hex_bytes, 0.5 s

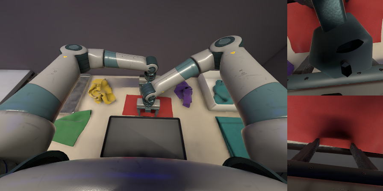R 27 658 293, 0 100 0, 100 0 -7, 100. L 39 613 437, 0 100 0, -100 0 8, 100. Base. Camera 676, 0 83 56, 100 0 0

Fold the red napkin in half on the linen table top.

7F98028298008008004B480080080080080080038D800800800
